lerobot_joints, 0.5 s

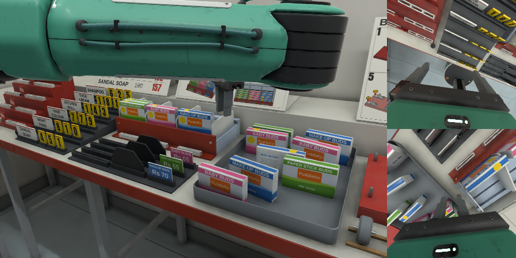R joints 72 72 -73 103 -95 86 73, 550 -446 972, 6 6 -100, 68 73 8, 27. L joints 76 45 -57 107 87 -115 58, 557 248 1102, 0 0 -100, 0 -100 0, 110. Torso joints 658. Base. Camera -194 -627 1226, 87 32 -38, 33 -94 -5
{"right_j1.pos": 71.6, "right_j2.pos": 72.4, "right_j3.pos": -73.1, "right_j4.pos": 103.5, "right_j5.pos": -94.6, "right_j6.pos": 86.0, "right_j7.pos": 73.5, "right_grip.pos": 24, "left_j1.pos": 76.0, "left_j2.pos": 45.4, "left_j3.pos": -56.8, "left_j4.pos": 106.8, "left_j5.pos": 86.7, "left_j6.pos": -114.7, "left_j7.pos": 57.8, "left_grip.pos": 100, "t1.pos": 658.4, "forward.pos": 0.0, "left.pos": 0.0, "turn_left.pos": 0.0}

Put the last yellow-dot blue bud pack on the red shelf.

{"right_j1.pos": 68.2, "right_j2.pos": 84.0, "right_j3.pos": -71.7, "right_j4.pos": 100.3, "right_j5.pos": -92.9, "right_j6.pos": 85.1, "right_j7.pos": 101.4, "right_grip.pos": 24, "left_j1.pos": 76.0, "left_j2.pos": 45.4, "left_j3.pos": -56.8, "left_j4.pos": 106.7, "left_j5.pos": 86.6, "left_j6.pos": -114.7, "left_j7.pos": 57.7, "left_grip.pos": 100, "t1.pos": 658.3, "forward.pos": 0.0, "left.pos": 0.1, "turn_left.pos": 0.0}
